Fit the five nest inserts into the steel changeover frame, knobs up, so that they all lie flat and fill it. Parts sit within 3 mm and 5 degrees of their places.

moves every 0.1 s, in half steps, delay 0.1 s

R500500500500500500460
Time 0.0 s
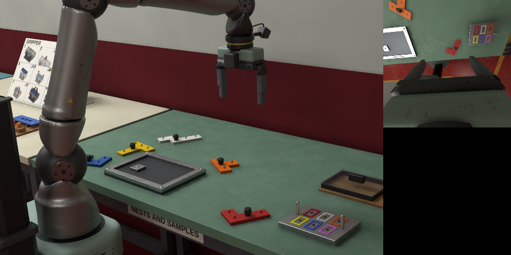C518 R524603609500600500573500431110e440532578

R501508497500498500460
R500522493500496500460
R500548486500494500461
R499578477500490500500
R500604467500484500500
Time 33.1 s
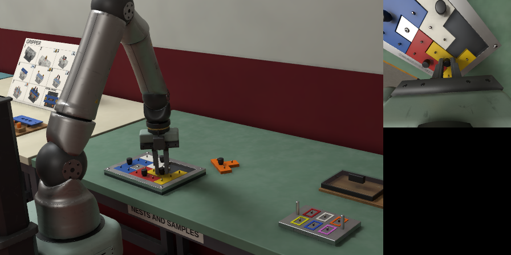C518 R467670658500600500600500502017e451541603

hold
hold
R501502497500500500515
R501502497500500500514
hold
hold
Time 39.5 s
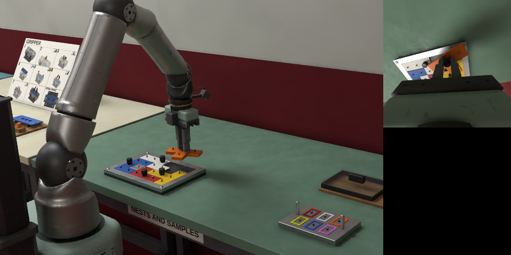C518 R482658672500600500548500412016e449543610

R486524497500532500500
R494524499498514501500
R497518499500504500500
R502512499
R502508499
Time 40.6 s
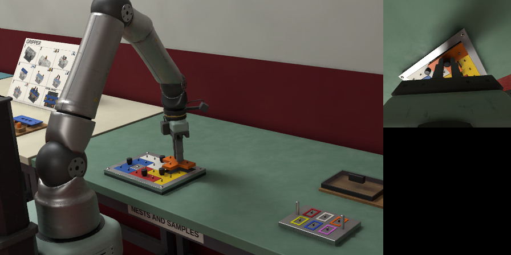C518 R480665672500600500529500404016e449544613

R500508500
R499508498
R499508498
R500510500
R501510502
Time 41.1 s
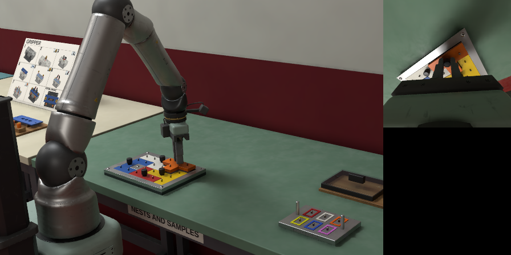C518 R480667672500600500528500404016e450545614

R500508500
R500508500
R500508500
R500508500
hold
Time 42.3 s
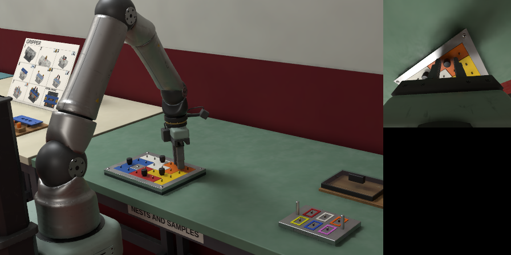C518 R480670672500600500528500404030e451547615

R500488500
R498468501
R498442501
R501418502
R500408500500500500535
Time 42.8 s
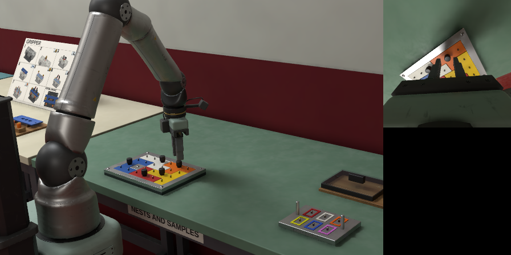C518 R479658672500600500529500404030e446542610

R500408500
R500418500
R502434499
R502460499
R500484500
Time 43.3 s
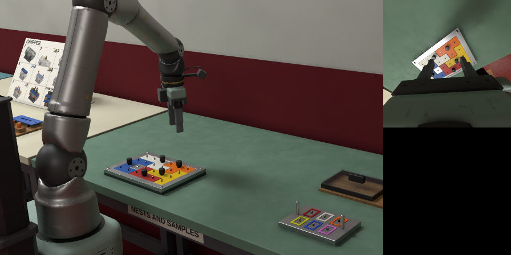C518 R480638672500600500529500404065e440537602

hold
hold
hold
hold
hold
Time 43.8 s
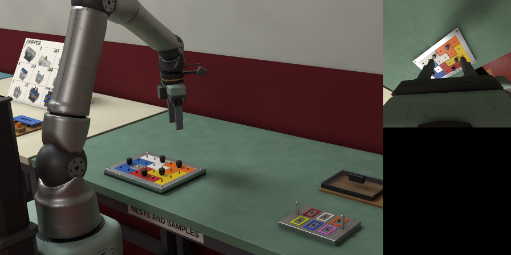C518 R479638672500600500529500404065e440537601

hold
hold
hold
hold
hold
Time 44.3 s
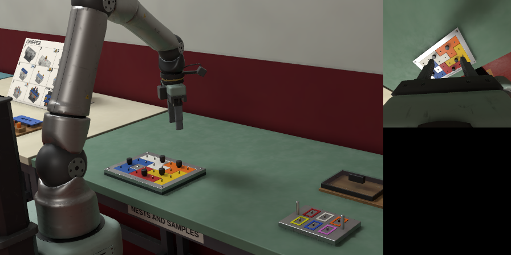C518 R479638672500600500529500404065e440537602

done
